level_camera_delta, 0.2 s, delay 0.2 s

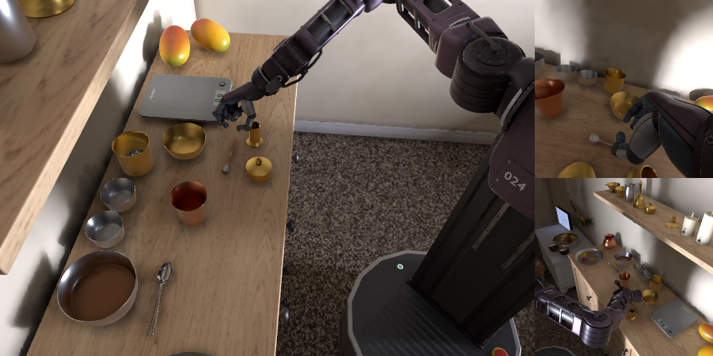R -75 664 667, -16 89 -42, -95 -2 31, 9, tips 14 24 90, 15 55 91, 5 36 62, -8 34 56, -17 33 50. Camera 1553, 0 78 63, 100 0 0

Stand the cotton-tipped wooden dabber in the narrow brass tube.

R491524493525493492499t500500500i500500500m499500500r500500500l500500500
